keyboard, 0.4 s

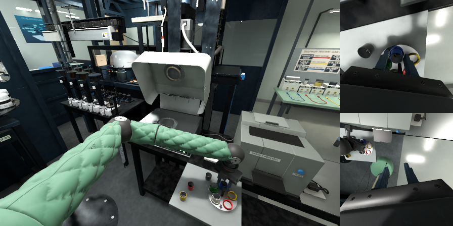R 527 245 296, -1 100 0, 99 1 -12, 41. L 271 630 419, 0 100 0, 63 0 -77, 41. Base. Head 2 28. Camera 1419, 0 47 88, 100 0 0

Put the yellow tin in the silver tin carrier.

L> a13 r44 s3
